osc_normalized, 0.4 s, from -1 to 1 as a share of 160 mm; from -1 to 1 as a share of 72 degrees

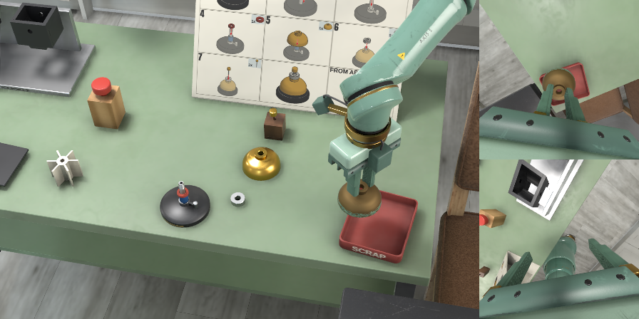R 469 -105 255, 0 0 -100, 0 -100 0, 110. L 310 644 118, 1 -1 -100, -100 -8 -1, 23. Base. Camera 852 1260 1114, -30 -58 -75, -85 52 -6

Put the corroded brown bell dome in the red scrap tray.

[0.000, 0.000, 0.000, 0.000, 0.000, 0.000, -1.00, -0.130, 0.139, -0.151, 0.000, 0.000, 0.000, 0.67, 0.000, 0.000, 0.000]
